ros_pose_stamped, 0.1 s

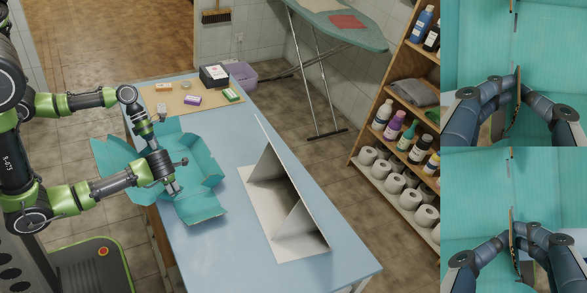R 440 -123 65, 27 0 -96, -1 -100 0, 0, tips 0 -7 144, 12 5 145, -12 7 146. L 442 98 63, 28 -1 -96, -1 -100 0, 0, tips 0 8 144, 12 -4 146, -12 -7 146. Base. Camera 204 -879 1025, 34 64 -69, 91 -42 6
right_pose: {position: {x: 0.4397, y: -0.1229, z: 0.0653}, orientation: {x: -0.990, y: 0.004, z: -0.138, w: 0.001}}
right_gripper: {position: 0.0000}
right_thumb: {thumb_x: 0.0000, thumb_y: -0.0074, thumb_z: 0.1440}
right_index: {index_x: 0.0115, index_y: 0.0055, index_z: 0.1454}
right_middle: {middle_x: -0.0115, middle_y: 0.0066, middle_z: 0.1460}
left_pose: {position: {x: 0.4419, y: 0.0982, z: 0.0633}, orientation: {x: 0.990, y: -0.003, z: 0.140, w: 0.002}}
left_gripper: {position: 0.0000}
left_thumb: {thumb_x: 0.0000, thumb_y: 0.0081, thumb_z: 0.1443}
left_index: {index_x: 0.0115, index_y: -0.0042, index_z: 0.1460}
left_middle: {middle_x: -0.0115, middle_y: -0.0068, middle_z: 0.1463}
base: {forward: 0.0000, left: 0.0000, turn_left: 0.000}

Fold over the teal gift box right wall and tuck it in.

right_pose: {position: {x: 0.4664, y: -0.1227, z: 0.0546}, orientation: {x: -0.998, y: 0.000, z: 0.070, w: -0.001}}
right_thumb: {thumb_x: 0.0000, thumb_y: 0.0187, thumb_z: 0.1279}
right_index: {index_x: 0.0115, index_y: -0.0182, index_z: 0.1318}
right_middle: {middle_x: -0.0115, middle_y: -0.0175, middle_z: 0.1328}
left_pose: {position: {x: 0.4689, y: 0.0963, z: 0.0535}, orientation: {x: 0.998, y: 0.000, z: -0.068, w: 0.004}}
left_thumb: {thumb_x: 0.0000, thumb_y: -0.0195, thumb_z: 0.1256}
left_index: {index_x: 0.0115, index_y: 0.0198, index_z: 0.1316}
left_middle: {middle_x: -0.0115, middle_y: 0.0175, middle_z: 0.1326}
base: {forward: -0.0001, left: 0.0000, turn_left: 0.000}
